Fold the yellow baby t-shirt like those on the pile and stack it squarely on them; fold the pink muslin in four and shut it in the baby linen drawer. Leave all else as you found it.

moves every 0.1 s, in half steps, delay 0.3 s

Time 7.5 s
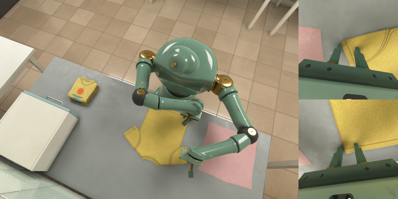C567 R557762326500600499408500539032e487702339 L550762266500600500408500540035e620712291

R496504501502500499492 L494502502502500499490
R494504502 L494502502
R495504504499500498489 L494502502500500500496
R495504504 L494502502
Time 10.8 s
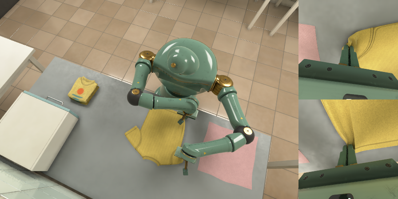C567 R553761327505600498408505539003e480703340 L544757269504600496408505539002e612708290

R493488505497500493500 L475472512493502494500
R491490504496500491500 L471472514493500494500
R491490504496500491500 L467474515493500494500
R490490506496500491500 L465476516493500494500
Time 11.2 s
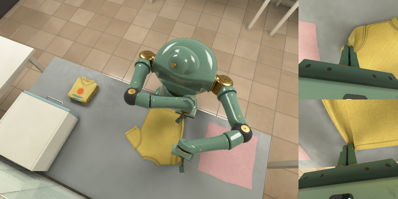C567 R552759328510599496408511539003e475703341 L540751271508599493408510539002e607702292

R490490506496500491500 L464478517491500493500
R488492507496500491500 L462482517491500493500
R488492507496500491500 L458486519493502494500
R490494506496500491500 L458488519493500494500
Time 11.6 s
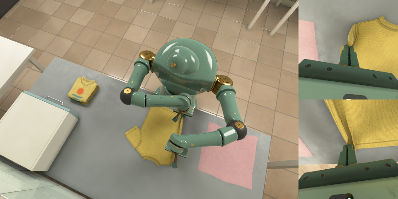C567 R550757329517598493409518538003e470704342 L533746274512599488409516538002e598697294

R490496506496502491500 L458494519493500492500
R488496507496500491500 L458498519491500493500
R488496507496500491500e470522510 L460502518491500495500
R490498506496500491500 L462506517493500494500
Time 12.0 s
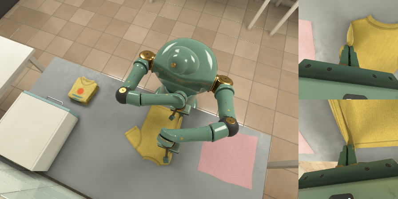C567 R547756330523597491411525538003e463706344 L524743277517597483410522537002e587693297

R490502506496500491500 L462512517493502492500
R489502504496500491500 L464514517493502492500
R489502504496500491500 L467516515491500495500
R491502506496500491500 L471518514491500495500
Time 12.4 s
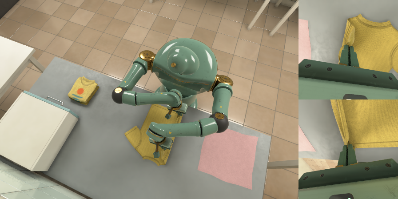C567 R545755331530595488413532537003e457710346 L516743281522595477411529536002e576692302

R493504505496500491500 L473520513493500494500
R493504505497500493500 L475522512493500494500
R495506504497500493500 L478524511494500496500
R495506504497500493500 L482522509494500496500e473524508
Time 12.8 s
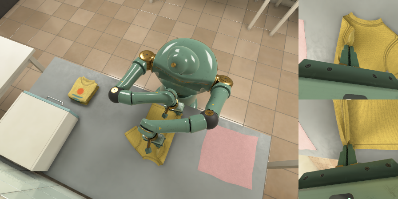C567 R542756332536592485415539536003e452714349 L508747284527592472413536534002e566694306

R497506503497500493500 L486520508496500495500e475524508
R496504501498500494500 L488522507496502495500e478518509
R496504501498500494500 L490520506494502496500
R499504503498500494500 L491516506495500498500
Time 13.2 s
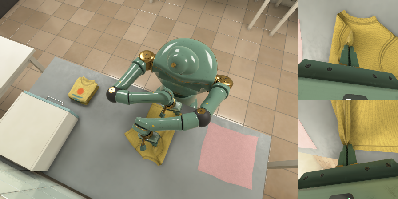C567 R541757333541590483418544535003e448718351 L504752286530590468414540532002e560698309

R499502503498500494500 L494514502497500497500
R501502502 L497512503
L499506503499500498500
R501500502
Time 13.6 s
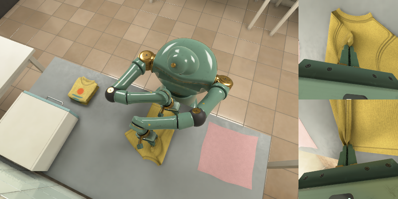C567 R540759333545587482420548535003e445721353 L501756287533588465416544531002e556701311

hold
hold
hold
hold
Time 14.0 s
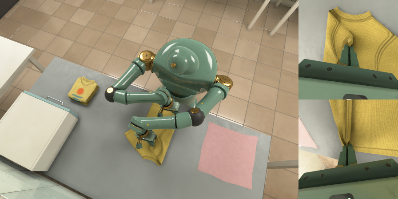C567 R540759333546587482420550534003e444722353 L501758287534587465416545531002e554702312

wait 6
R501498502500500500514 L498498501498500501515
R499496503500500500513 L496496501498500501512
R496496501 L497494503
R496494501497500499509 L497494503500500500510
R497494503 L497494503
R497494503500500500506 L497496503500500500505
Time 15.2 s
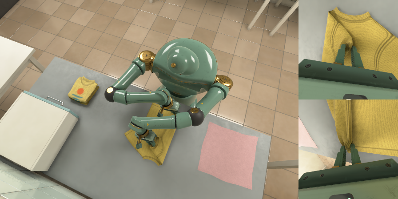C567 R540759333546587482420550534016e444722353 L500758287534587464416545531014e554702312

L497496503
R498496501 L498496501
hold
hold
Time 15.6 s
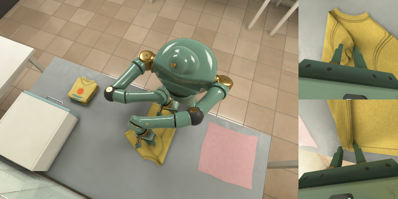C567 R539758333547586481420550534031e443721354 L499757288534587464416545531029e553702313

L501498502
hold
R501500502501500502504 L501498502500500500505
R499500503503500507500 L501498502504500505500
R499500503505500513512 L499498503508500510507
R500500504507500519500 L498500501511500513500
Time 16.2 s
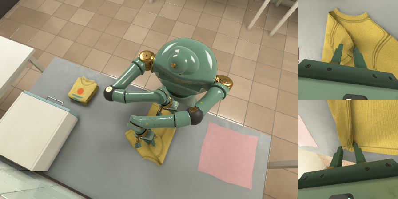C567 R539757333546587481420550534031e443721354 L499757288534587464416545531029e553702313

R500500504509500522521 L497502503515500516510
R498502505510500526500 L497502503518500519500
R498504505511500528515 L496504501520500522508
R498504505513500532500 L495506504520502524500
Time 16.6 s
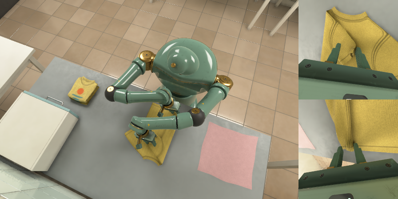C567 R538758334539591484416542536031e447717352 L499757288529591469414539533042e555702311

R498504507513500533500 L493506505520502524500
R498508507512500530500 L493508505517500526500
R494512507510500526500 L491510504512500525500
R490508506507500517500 L488506507504500520500
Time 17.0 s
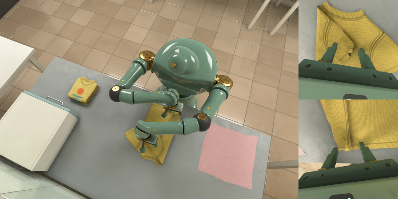C567 R538758335519598492410521539060e456708348 L497758289514597482410520538060e563704304

R484502509501500508500 L482500509496500510500
R477500513 L477500511491500506500
R471500514 L473500513491500504500
R467500515 L473500513493500503500
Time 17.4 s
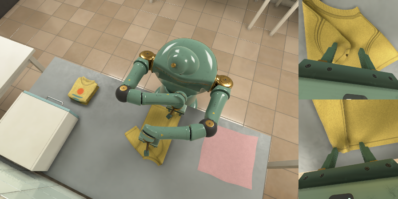C567 R537760336501600500408501540060e465702345 L495760289497600491408501539060e570707299

R464500517 L472498511493500503500
R464498517 L473496513493500503500
R465494514 L475494512493500503500
R468488513 L477488513493500503500
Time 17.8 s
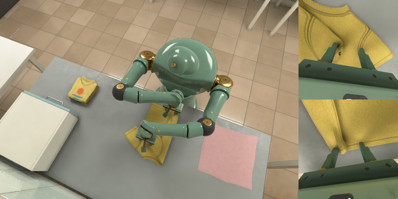C567 R531760338500600499408501540060e459701348 L490760292494599485408500539060e566707301

R470482512 L483482516494500502500
R472478511501500502500 L484480515496500501500
R478480509 L488482513496502501500
R487488505
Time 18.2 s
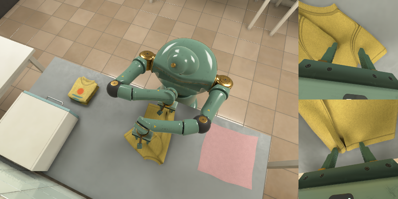C567 R523759341501600499408501539060e452701352 L484759294492598480408501539060e562706304

L499496503
hold
hold
hold
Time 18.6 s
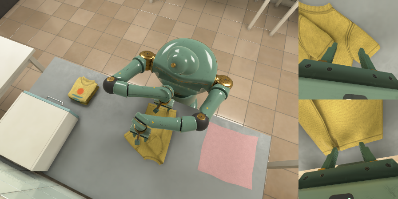C567 R518756343500600500408500539060e448699356 L482756297491597477408501540060e560704306

hold
R483494507500500500503 L510492498503500501500
R467488513500500500497 L519486494504500500503
R454484520 L526480494506500498500
R449484523500500500494 L531478496505500496492
R444482522 L536478499507500497500
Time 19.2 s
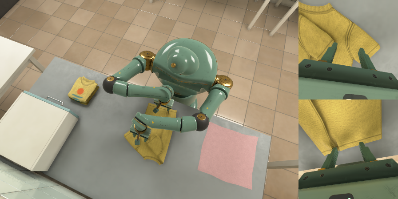C567 R517755343500600500408500539060e447699357 L482755296491597478408500540060e561704306

R440482522 L539478500507500497500
R436480523 L542476503509500496500
R436480523501500502495 L546476508509498496496
R439482520 L548480511510498494500
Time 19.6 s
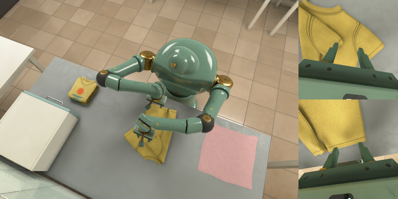C567 R506752348501600500408501540055e437698368 L489751295492598482408500540055e566701303

R441484515501500502497 L549484515510500494496
R441486504 L552488522509500496500
R439488488501500502496 L558492533509500496497
R436488463 L563494546509500494500
